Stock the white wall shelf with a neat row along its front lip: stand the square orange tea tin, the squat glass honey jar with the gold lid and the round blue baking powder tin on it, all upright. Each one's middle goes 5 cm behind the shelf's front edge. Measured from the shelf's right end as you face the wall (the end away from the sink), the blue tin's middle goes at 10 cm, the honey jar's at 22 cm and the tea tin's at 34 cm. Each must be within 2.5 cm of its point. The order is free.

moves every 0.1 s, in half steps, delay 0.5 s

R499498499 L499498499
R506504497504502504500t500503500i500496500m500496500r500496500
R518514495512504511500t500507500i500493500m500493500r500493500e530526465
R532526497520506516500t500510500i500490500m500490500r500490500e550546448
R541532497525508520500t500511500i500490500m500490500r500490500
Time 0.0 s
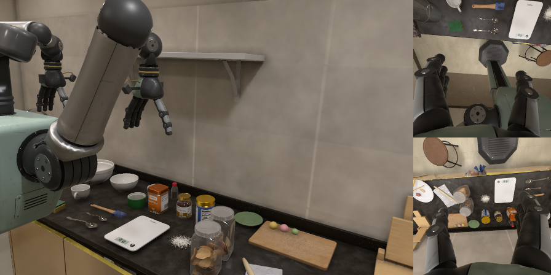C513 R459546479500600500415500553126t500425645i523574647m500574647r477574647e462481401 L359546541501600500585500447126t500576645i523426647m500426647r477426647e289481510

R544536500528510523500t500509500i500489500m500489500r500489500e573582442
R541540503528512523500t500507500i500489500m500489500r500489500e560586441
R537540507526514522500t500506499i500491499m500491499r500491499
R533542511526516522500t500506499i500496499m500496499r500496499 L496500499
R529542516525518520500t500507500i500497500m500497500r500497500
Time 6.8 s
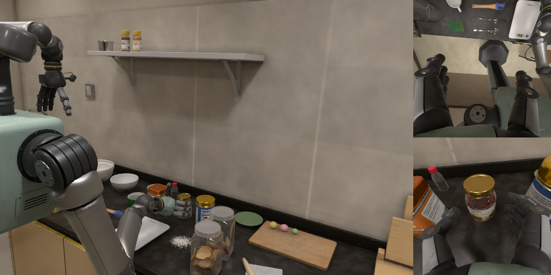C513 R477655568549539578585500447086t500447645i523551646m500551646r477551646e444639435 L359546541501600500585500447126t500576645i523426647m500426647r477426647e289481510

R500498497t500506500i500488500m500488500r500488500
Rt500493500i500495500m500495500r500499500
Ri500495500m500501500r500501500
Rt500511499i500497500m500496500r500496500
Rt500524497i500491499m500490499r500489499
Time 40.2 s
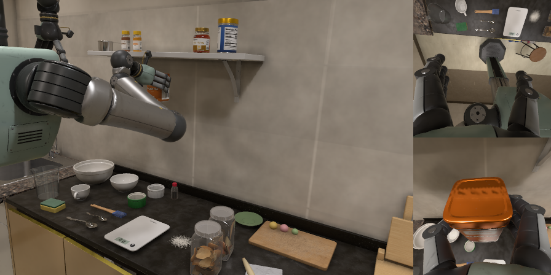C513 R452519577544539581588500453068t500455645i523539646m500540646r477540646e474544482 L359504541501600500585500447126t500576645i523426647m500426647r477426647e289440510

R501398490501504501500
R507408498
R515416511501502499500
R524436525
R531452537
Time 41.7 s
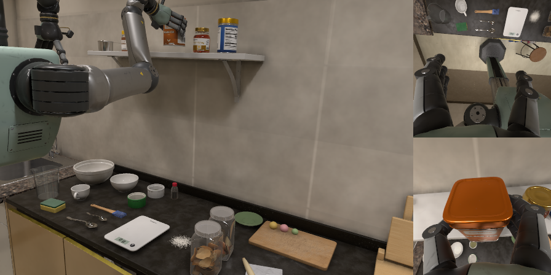C513 R466464595549540578585500447068t500455645i523539646m500540646r477540646e449511502 L359504541500600500585500447126t500576645i523426647m500426647r477426647e289440510

hold
R501506499
Rt500522497i500487498m500488499r500488499
R501500496t500507500i500496500m500496500r500496500
R501496496t500499500i500501500m500501500r500501500
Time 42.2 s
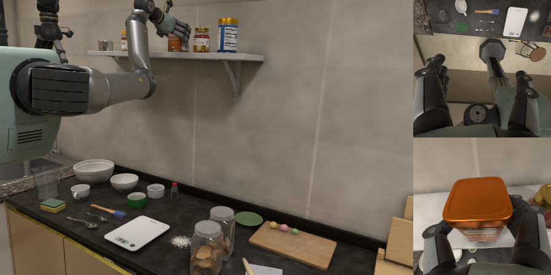C513 R470471600549539578585500447068t500455645i523539646m500540646r477540646e448516502 L359504541501600500585500447126t500576645i523426647m500426647r477426647e289440510

R501494496
R500496494i500501500m500501500r500501500
Rt500499500i500501500m500501500r500501500
Rt500498500i500503500m500503500r500503500
Rt500494500i500509500m500508500r500508500
R500498492t500490500i500511500m500510500r500510500
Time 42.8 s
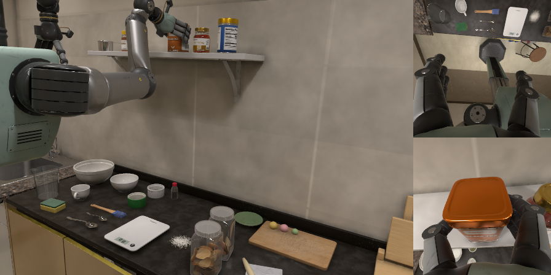C513 R470471600549539578585500447070t500453645i523540647m500541647r477541646e448516502 L359504541501600500585500447126t500576645i523426647m500426647r477426647e289440510

R495498485t500493500
R490496475t500497500i500504500
R481494458t500501500
R469490442
R459488430
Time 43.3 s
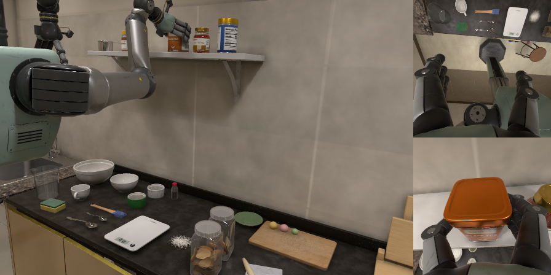C513 R470470600549539578585500447076t500451645i523544647m500544647r477544646e448515502 L359504541501600500585500447126t500576645i523426647m500426647r477426647e289440510

R453488421
R454488420
R457488425
R466488442
R477490460
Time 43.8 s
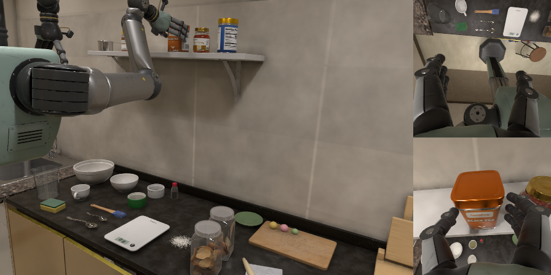C513 R465470592549539578585500447089t500446645i523552647m500552647r477552646e453516500 L359504541501600500585500447126t500576645i523426647m500426647r477426647e289440510

R489494479
R497498492
hold
hold
hold
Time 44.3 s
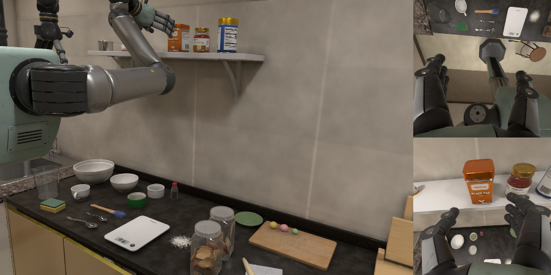C513 R453467574549538578585500447089t500446645i523552647m500552647r477552646e465511494 L359504541501600500585500447126t500576645i523426647m500426647r477426647e289440510

hold
hold
hold
hold
hold
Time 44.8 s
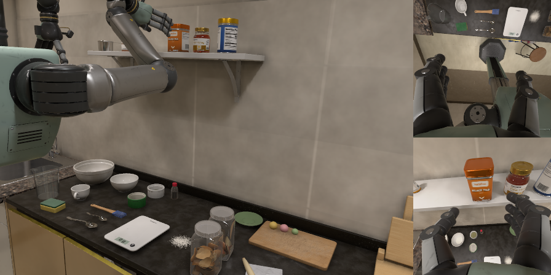C513 R452467572549539578585500447089t500446645i523552647m500552647r477552646e465509494 L359504541501600500585500447126t500576645i523426647m500426647r477426647e289440510

hold
hold
hold
hold
hold
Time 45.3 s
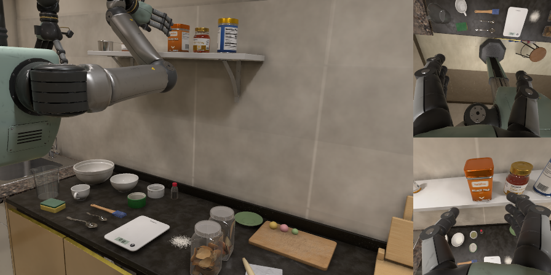C513 R451466572549539578585500447089t500446645i523552647m500552647r477552646e465509494 L359504541501600500585500447126t500576645i523426647m500426647r477426647e289440510

hold
hold
hold
hold
hold
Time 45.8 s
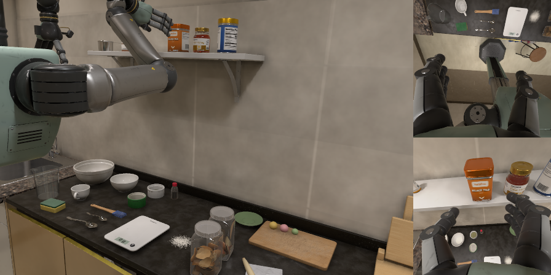C513 R451466572549539578585500447089t500446645i523552647m500552647r477552646e465509494 L359504541501600500585500447126t500576645i523426647m500426647r477426647e289440510

done
